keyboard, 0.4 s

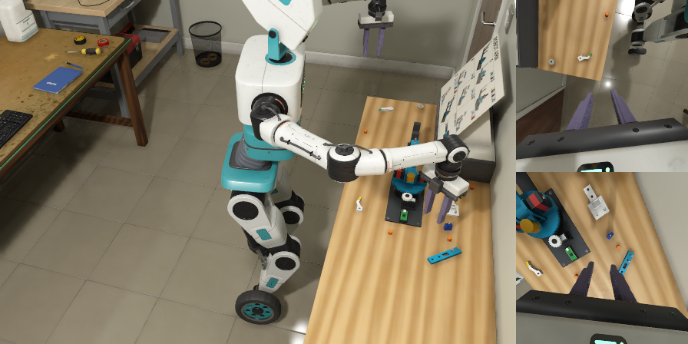R 490 1152 1071, -1 100 1, 57 1 -82, 40. L 422 1046 1874, 0 100 0, -100 0 -5, 44. Base. Camera 2110, -3 67 74, 100 4 0

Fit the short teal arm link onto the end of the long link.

R> d1 f36 s74 e11
